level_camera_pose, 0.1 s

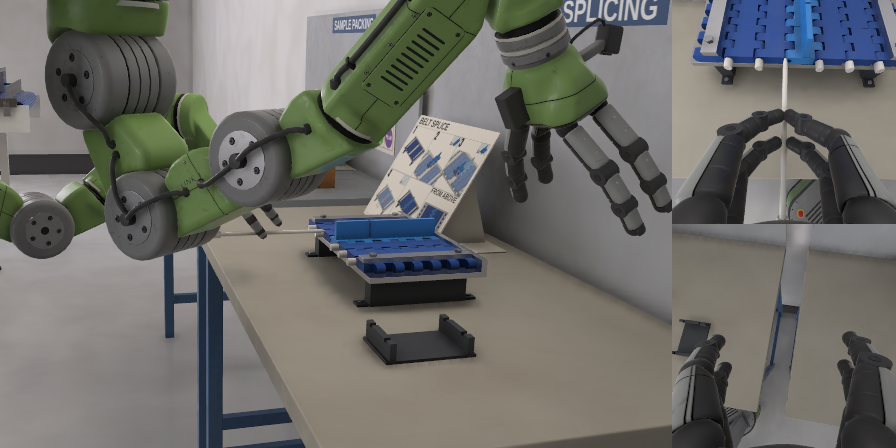R 242 127 713, 44 87 23, 46 0 -89, 126, tips 18 -74 147, 18 74 147, -18 74 147, -18 -74 147. L -117 327 1388, 58 80 17, 29 0 -96, 0, tips 19 6 146, 18 -7 146, -18 -9 146, -18 10 146. Base. Camera 427, 1 22 97, 100 -4 0
R560532428544587523546500411126t500500500i500500500m500500500r500500500 L471582597558580517529500404000t500500500i500500500m500500500r500500500 B500500500

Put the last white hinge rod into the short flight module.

Lt500498499i500504498m500505498r500495498
